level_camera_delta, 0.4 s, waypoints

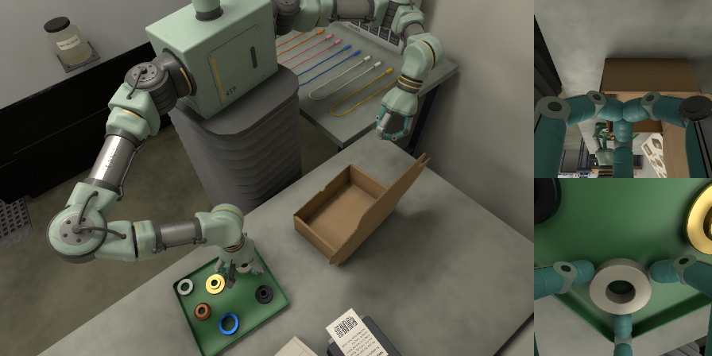R -166 859 335, 0 100 0, -82 0 57, 55, tips 0 -36 138, 30 17 137, -31 18 137. L 254 720 640, -34 88 -33, 92 23 -33, 0, tips 0 7 132, 6 -3 133, -5 -3 133. Base. Camera 869, -9 80 59, 99 12 0

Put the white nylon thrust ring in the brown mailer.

R500502500500500500491t500503497i496498496m505497496 L500500500t500491493i487507489m514508489 B500500500
